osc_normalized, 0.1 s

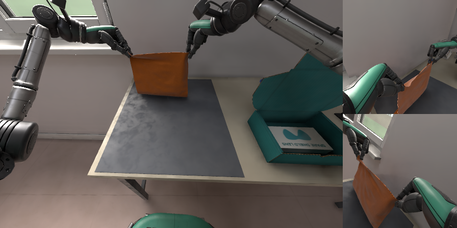R 667 -32 215, 22 26 -94, 86 41 31, 0, tips 13 38 126, 17 50 125, 6 45 63, -10 43 56, -22 41 51. L 661 199 215, -9 -67 -74, -88 40 -26, 0, tips 13 -43 125, 17 -52 126, 7 -45 63, -10 -43 56, -22 -41 51. Base. Head 3 34. Camera 190 5 395, 67 5 -74, 6 -100 -1

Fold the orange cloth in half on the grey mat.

[-0.052, 0.000, -0.042, 0.000, 0.000, 0.000, 1.00, 0.000, 0.000, 0.000, 0.000, 0.000, 0.000, 0.000, 0.000, 0.000, 0.000, 0.000, 0.000, 0.000, 0.000, 0.000, -0.052, -0.003, -0.046, 0.000, 0.000, 0.000, 1.00, 0.000, 0.000, 0.000, 0.000, 0.000, 0.000, 0.000, 0.000, 0.000, 0.000, 0.000, 0.000, 0.000, 0.000, 0.000, 0.000, 0.000, 0.000, 0.000, 0.000]
